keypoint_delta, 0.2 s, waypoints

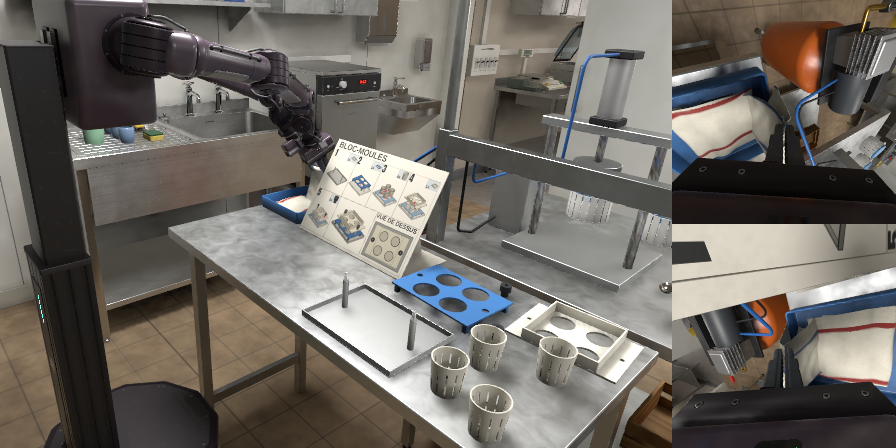R -7 506 1637, 38 87 30, -75 48 -44, 2. L -59 514 1729, 54 84 -1, 76 -48 44, 2. Base. Camera 1501, 2 39 92, 100 -4 0

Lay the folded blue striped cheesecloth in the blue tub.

R492526488489505500496499503 L485524482491506502498500505 B500500500
